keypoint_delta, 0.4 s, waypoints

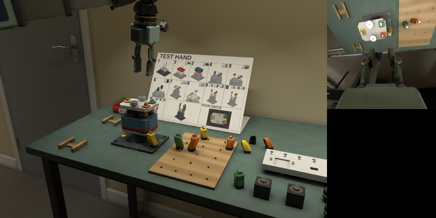R -66 178 844, -9 99 9, 82 12 -55, 35. Base. Camera 456, -1 35 94, 100 2 0

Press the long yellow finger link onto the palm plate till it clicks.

R525584472478497468492495561 B500500500
